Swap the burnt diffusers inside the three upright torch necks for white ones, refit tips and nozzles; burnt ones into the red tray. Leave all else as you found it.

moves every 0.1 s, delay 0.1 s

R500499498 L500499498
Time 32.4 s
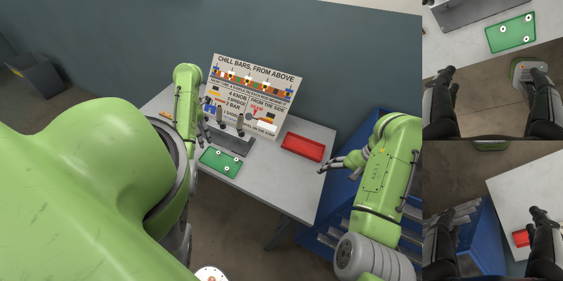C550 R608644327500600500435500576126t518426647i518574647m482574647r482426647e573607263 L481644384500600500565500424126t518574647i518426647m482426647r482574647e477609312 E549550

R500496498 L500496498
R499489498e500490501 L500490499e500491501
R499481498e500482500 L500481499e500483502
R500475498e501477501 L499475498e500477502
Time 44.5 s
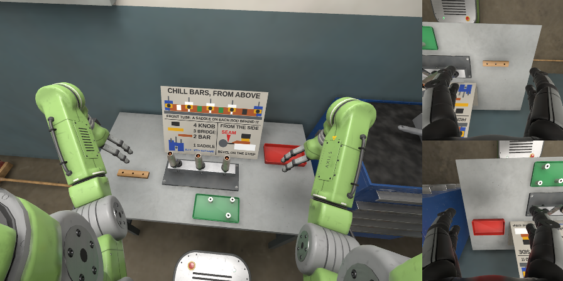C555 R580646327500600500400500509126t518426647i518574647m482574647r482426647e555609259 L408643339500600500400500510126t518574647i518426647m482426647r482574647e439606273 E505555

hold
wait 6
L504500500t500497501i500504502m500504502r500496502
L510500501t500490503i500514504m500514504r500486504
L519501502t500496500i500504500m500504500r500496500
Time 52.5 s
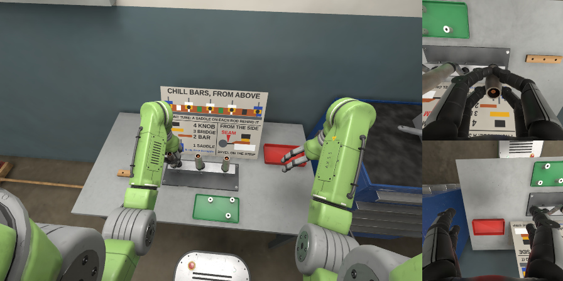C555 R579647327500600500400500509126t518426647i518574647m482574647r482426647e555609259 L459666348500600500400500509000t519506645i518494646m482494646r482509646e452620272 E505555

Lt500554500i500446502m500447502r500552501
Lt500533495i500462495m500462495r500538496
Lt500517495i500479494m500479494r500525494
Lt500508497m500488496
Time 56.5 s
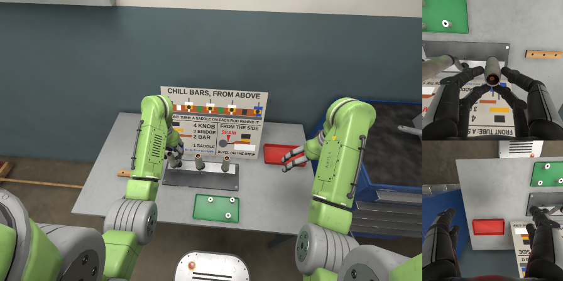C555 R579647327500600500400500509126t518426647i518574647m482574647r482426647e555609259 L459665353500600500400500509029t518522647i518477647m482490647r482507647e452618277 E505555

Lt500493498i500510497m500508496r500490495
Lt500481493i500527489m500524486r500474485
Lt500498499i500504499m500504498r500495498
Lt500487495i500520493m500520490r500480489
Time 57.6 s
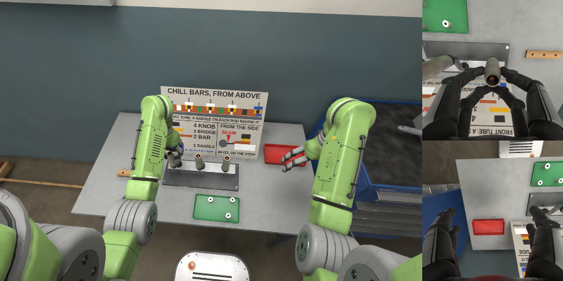C555 R580647327500600500400500509126t518426647i518574647m482574647r482426647e555609259 L459665353500600500400500509023t519518646i518480646m482495646r482504646e452618277 E505555

L499492499
L500492499
L500492499500500501500
hold
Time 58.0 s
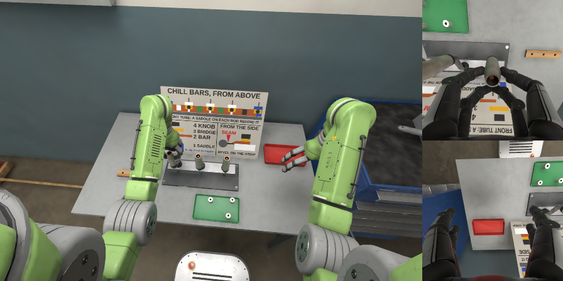C555 R579647327500600500400500509126t518426647i518574647m482574647r482426647e555609259 L459664352500600500400500509022t519518646i518480646m482495646r482504646e452618276 E505555

L500496498
hold
Lt500474486i500539478m500537473r500462471
Lt500480491i500531485m500530481r500469480
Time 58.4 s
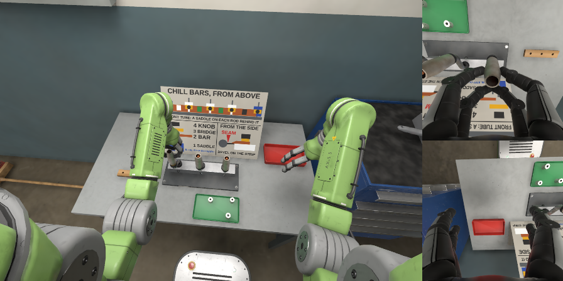C555 R579647327500600500400500509126t518426647i518574647m482574647r482426647e555609259 L459662353500600501400500509022t519518646i518480646m482495646r482504646e452617277 E505555

Lt499487495i500522491m500522488r500477487
Li500521492m500521489r500479488
hold
Lt500486495m500521489
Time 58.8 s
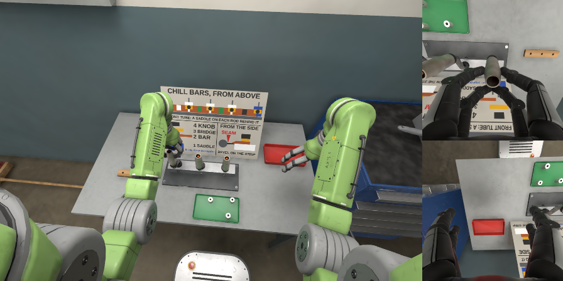C555 R579647327500600500400500509126t518426647i518574647m482574647r482426647e555609259 L459662353500600500400500509023t518519646i518480646m482494646r482504647e452617277 E505555

L499500498
hold
hold
hold
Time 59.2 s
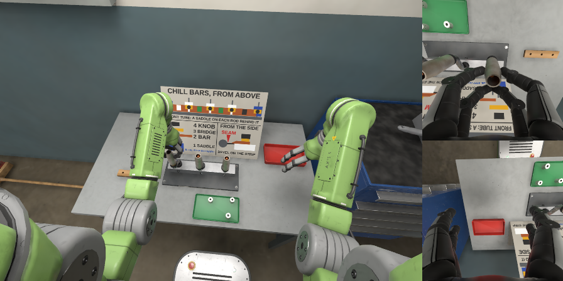C555 R579647327500600500400500509126t518426647i518574647m482574647r482426647e555609259 L459662353500600500400500509024t518519646i518480646m482494646r482504647e452617277 E505555

L499497500
L500494500
L500489500t500484493i500522491m500523487r500476486
L500486499t500485494i500520492m500521489r500478488
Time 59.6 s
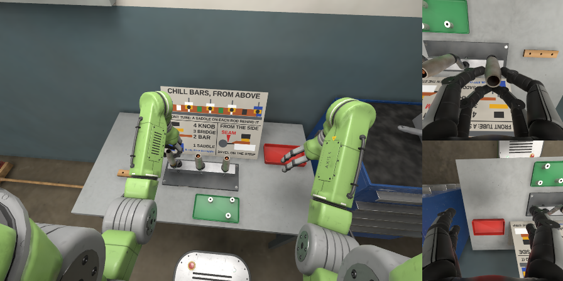C555 R579647327500600500400500509126t518426647i518574647m482574647r482426647e555609259 L459661353500600500400500509024t518520646i518480646m482494646r482504647e452617277 E505555

L500483499
L500481499t500484494i500522491m500523488r500476487
L500481499t500481492i500527488m500527484r500472483
L500482499500500499500t500478490i500531485m500531480r500468479
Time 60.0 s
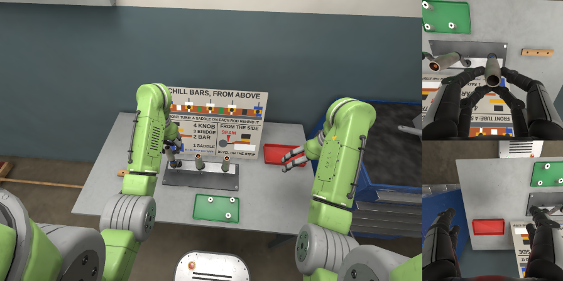C555 R579647327500600500400500509126t518426647i518574647m482574647r482426647e555609259 L459654353500600500400500509023t518519646i518480646m482494646r482504647e452613278 E505555

L500481499t500475488i500534482m500534477r500465475
L500481499t500473486i500538479m500538473r500462471
L500482499t500470484i500541475m500541469r500459467
L500484498m500540469
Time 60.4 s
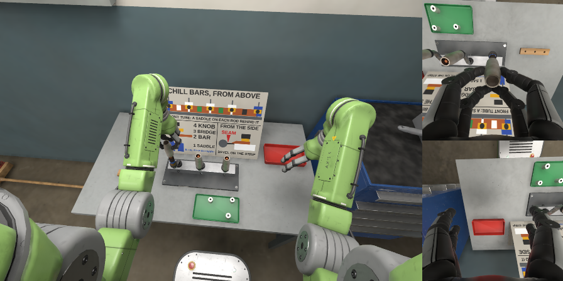C555 R579647327500600500400500509126t518426647i518574647m482574647r482426647e555609259 L459646353500600501400500509022t518518646i518480646m482494646r482504647e452608279 E505555

L500489498t500471485
L499493499
L499496500
hold
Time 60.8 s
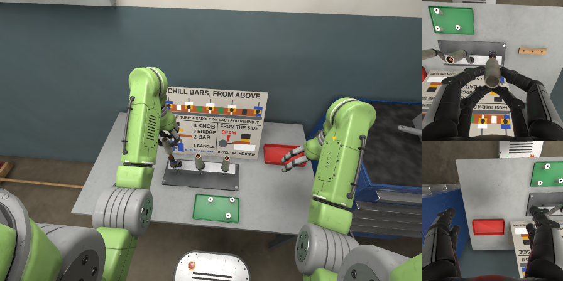C555 R579647327500600500400500509126t518426647i518574647m482574647r482426647e555609259 L459642353500600500400500509022t518518646i518480646m482495646r482504647e452605280 E505555

L500499499
hold
L500499498
L498499497
L497499495
